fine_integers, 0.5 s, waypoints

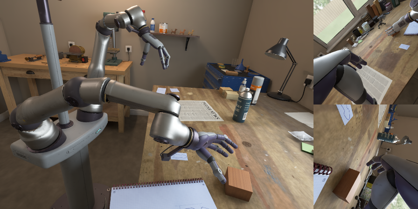R 821 -141 976, 86 -15 -49, 12 99 -8, 106, tips 17 -26 128, 30 127 130, 5 128 130, -19 129 126. L 421 195 1188, 0 0 -100, -100 0 0, 106, tips 17 12 136, 28 -115 137, 6 -116 138, -18 -116 134. Camera 735 -618 1365, -30 86 -41, 93 35 6
82128,-14145,97642,740,20856,-1616,10560,1664,-2565,12800,2977,12703,12969,550,12818,13046,-1899,12907,12619,42106,19532,118812,-22215,22207,-42,10560,1654,1208,13575,2840,-11491,13726,550,-11557,13784,-1764,-11600,13379

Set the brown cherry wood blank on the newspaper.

85349,-14078,93171,768,20880,-1597,10560,1667,-2635,12726,2986,12705,12965,550,12815,13052,-1894,12924,12595,42087,19519,118811,-22212,22216,-46,10560,1654,1207,13576,2840,-11490,13726,550,-11557,13784,-1764,-11600,13379
